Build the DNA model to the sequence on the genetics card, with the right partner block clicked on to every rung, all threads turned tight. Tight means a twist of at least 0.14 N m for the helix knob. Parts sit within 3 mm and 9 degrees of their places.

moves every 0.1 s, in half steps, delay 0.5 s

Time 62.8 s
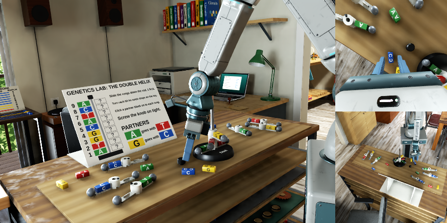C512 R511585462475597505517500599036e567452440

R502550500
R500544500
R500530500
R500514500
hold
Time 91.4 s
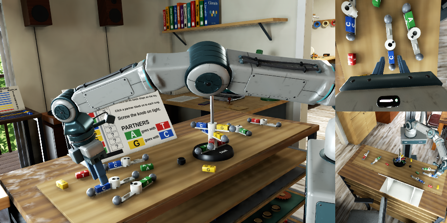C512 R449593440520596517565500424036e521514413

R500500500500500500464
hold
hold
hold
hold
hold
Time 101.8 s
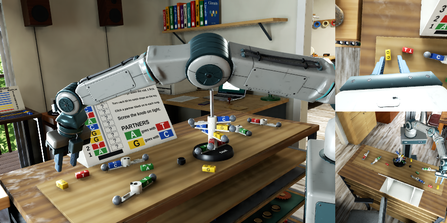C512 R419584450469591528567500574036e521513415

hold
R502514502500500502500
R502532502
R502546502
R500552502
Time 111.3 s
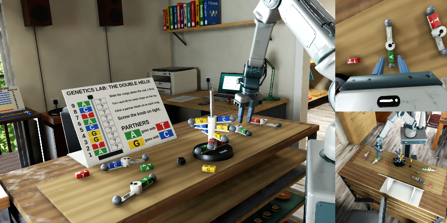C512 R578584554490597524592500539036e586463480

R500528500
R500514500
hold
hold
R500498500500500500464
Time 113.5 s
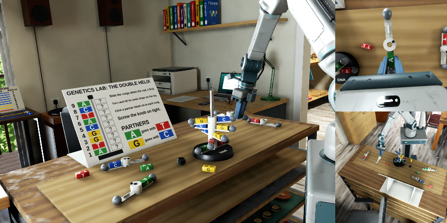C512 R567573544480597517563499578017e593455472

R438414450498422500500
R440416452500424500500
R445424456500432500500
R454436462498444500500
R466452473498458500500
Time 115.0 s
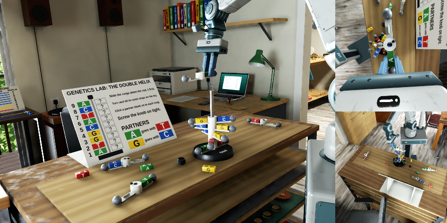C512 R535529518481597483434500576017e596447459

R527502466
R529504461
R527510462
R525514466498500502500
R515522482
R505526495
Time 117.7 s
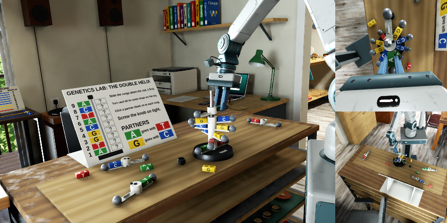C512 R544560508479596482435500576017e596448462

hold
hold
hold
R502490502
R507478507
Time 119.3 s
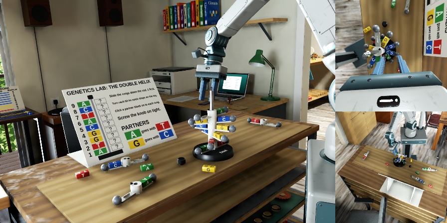C512 R526552514478595478432501573036e587454467

R384540440499510506500
R384542440499510506500
R384544442499510504500
R386544440499510504500
R386544438499510504500
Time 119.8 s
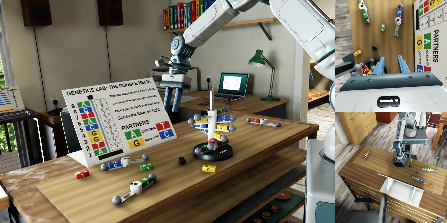C512 R493559503474594476434501575036e569464470

R386542438499510504500
R386544440499510504500
R393542443499510504500
R401538448499510504500
R419530457499508504500
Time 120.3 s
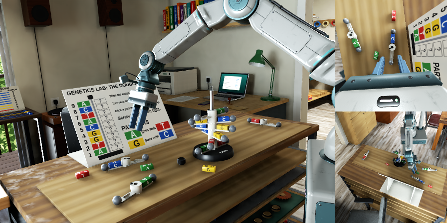C512 R463571487469592477441500580036e550478466

R443522468
R463512481500504502500
R474508488500504502500
R482506490
hold
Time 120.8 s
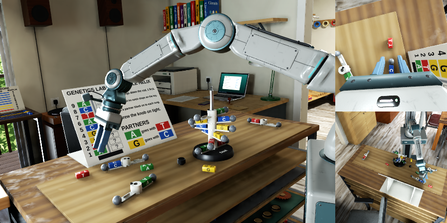C512 R435582471465591478448501585036e533499458

hold
hold
hold
R504514497
R505530495500498500500
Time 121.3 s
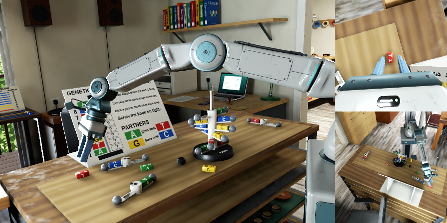C512 R426585467464591479450500587036e529506455

R505546495
R502552498
R500544500
R500528502
R500512502
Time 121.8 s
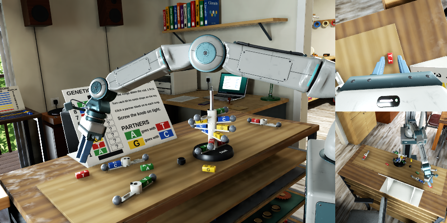C512 R427587467464591479450500587036e529507455

hold
R500500500
R500500500500500500464
hold
hold
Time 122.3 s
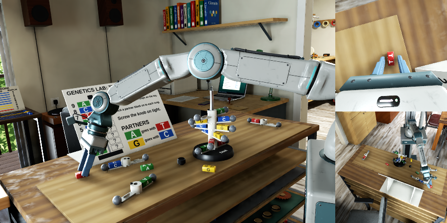C512 R427597466464591479449500586036e528512456

R500500500
hold
hold
R502482500
R506464501500504502500
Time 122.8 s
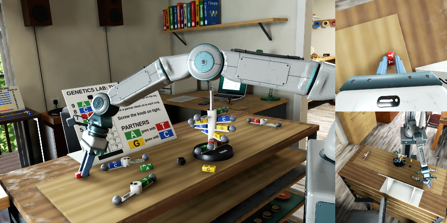C512 R427597466464591478449500586017e528512456

R523444507500520502500
R547436515500540500500
R576438523500564500500e547364459
R597446528500582500500e553366432
R606450531500590500500e550384414
R606450531498592498500e542410401
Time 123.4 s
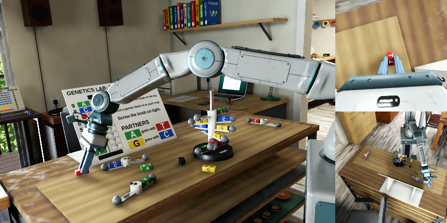C512 R428592466463590480452500588017e530503455

R604448531498592498500e534432388
R603448529500590498500
R603446529500590498500
R604446531500592498500
R602446532500592498500
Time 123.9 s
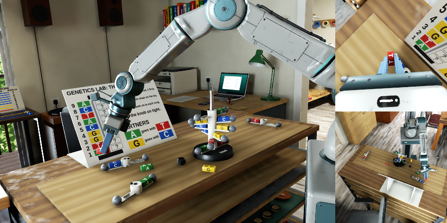C512 R450577473458590507516500599017e543471438

R603450529502592498500
R605456529502592498500
R607462527500592498500e487528441
R609472528500592498500e480534458
R609478526500592498500
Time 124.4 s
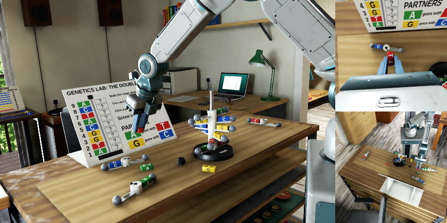C512 R478563482476591534583501555017e550463411

R607486525499586496500
R596492522499576496500
R573496516500558498500
R550498511500542498500
R533500507500526498500
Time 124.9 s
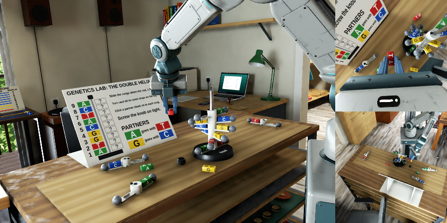C512 R506553489509591541597501475017e548468398

R519500505500516498500
R510500503
hold
hold
hold
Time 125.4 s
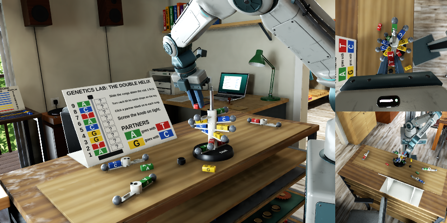C512 R526551494530591529569500427017e543472401

hold
R500508500502500498500
R502518500503502495500
R502528500504502497500
R500532502504500499500
R500528502502500500500
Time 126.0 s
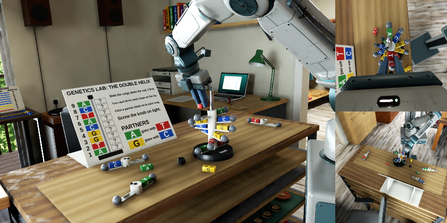C512 R528551494532591527566500424017e543473401

R500522500
R500518500
R500514500
hold
R498506498
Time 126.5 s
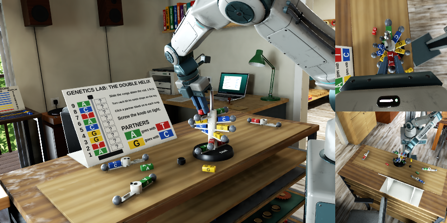C512 R529558494534589530565500424017e540477400

hold
hold
R500500500500500500500
hold
hold
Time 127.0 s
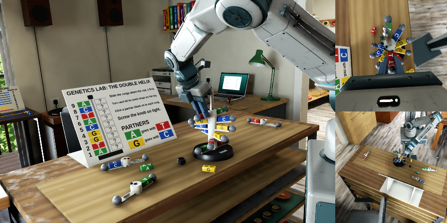C512 R529561495535589530565500424017e539478400

hold
R500500500500500500519
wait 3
R498496498
R493482495498500500500
R488468498498496502500
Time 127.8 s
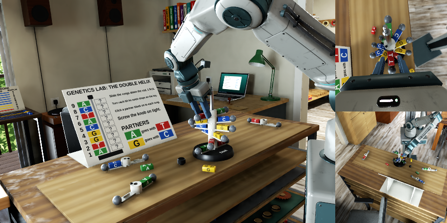C512 R529561495535589530565500424036e539478400

R482454515498492502500
R482448545498484502500
R490456586494470503500
R513472613493458505500
R547488616493450507500
R578500604495448505500
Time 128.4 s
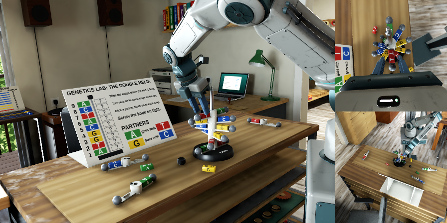C512 R526554495533589530567500426036e541475401

R600512588495448505500
R611522581494448503500
R614530574496450503500
R611536571496454501500
R607538567496456501500e570484593
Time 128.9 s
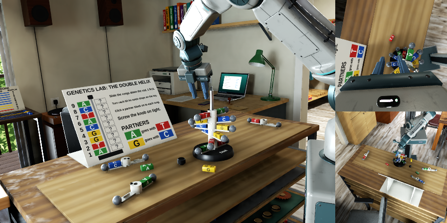C512 R533548521518592534589499455036e549463422

R603540566496458501500e564496592
R600542564498460500500
R599544566498460498500
R601548568498458498500
R605550571496456499500
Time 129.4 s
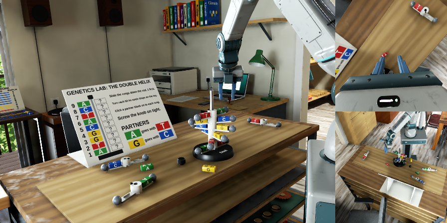C512 R562557541501594533600500497036e570453448

R608552573496456499500
R606554573497456496500
R599552568497460496500
R590546560498464498500
R569536546498472498500
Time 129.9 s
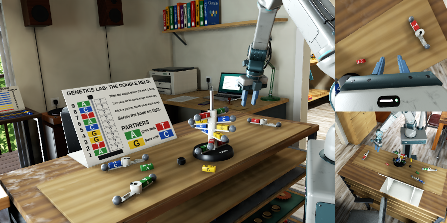C512 R588569558490595528594500535036e589457473

R547526533500480498500
R528516522500486498500
R520512515500492500500
R513506508500496500500
hold
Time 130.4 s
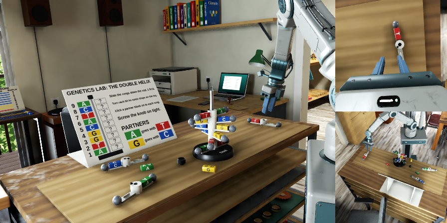C512 R613582575483596520577501564036e607472494

hold
hold
hold
R500516498e493506505
R499534496
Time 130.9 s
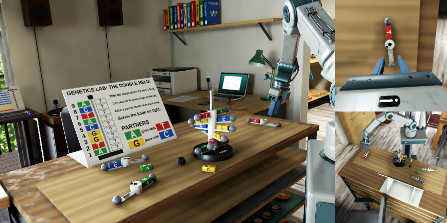C512 R617585579482597518571501570036e611476498

R497550496
R500554498
R500544500
R500528500
R500512500
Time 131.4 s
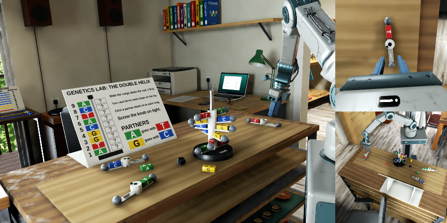C512 R617588578482597518572500570036e610478499

hold
hold
R500500500500500500464
hold
hold
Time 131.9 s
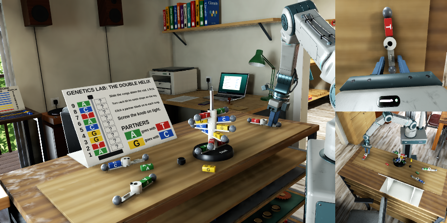C512 R617597578482597518572500570036e611483502

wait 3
R500484500
R495466497502502500500
R477444483502506500500
R451434467500512500500
R422434449500520500500
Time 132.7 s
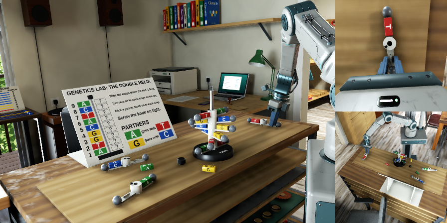C512 R617598578482597518572500570017e611483502

R402442436500526500500
R392446427498530500500
R392448427498530500500
R392450427498530500500e422456412
R392448427500530500500e426464408
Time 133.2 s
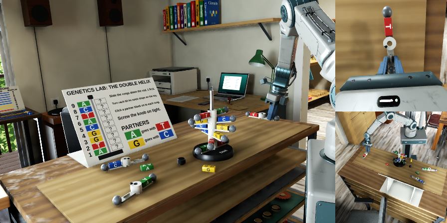C512 R610586574483596520576500565017e604471493

R391446429500528500500e434468407
R393446429498528502500e442474407
R395446429498530502500
R395446429500530500500
R394442427500530500500
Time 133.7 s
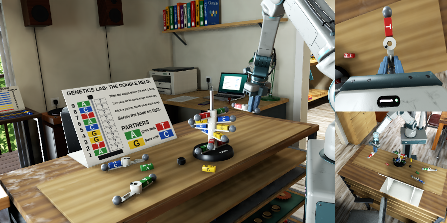C512 R582572555489597524591500542017e584457470

R396442424498528500500
R402442421498528500500
R407442417500528500500
R414440410500528500500
R425440404498526500500e495498422
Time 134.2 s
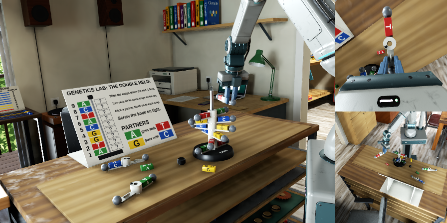C512 R554557536496596526599500517017e571452445

R442444407498522500500
R455452416500518500500
R472464435500514500500
R483474454498510500500
R492484471
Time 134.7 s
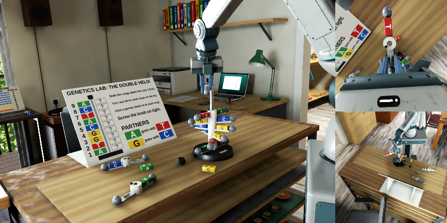C512 R530541513503596526600500491017e567450424

R495492482500502500500
R499498492
hold
hold
hold
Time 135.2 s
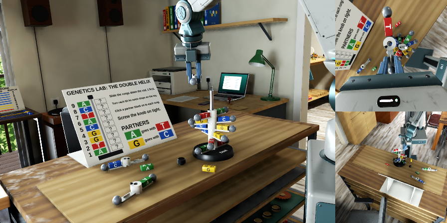C512 R521530495506597525598500478017e570449414

R500498500
hold
hold
hold
R512500496
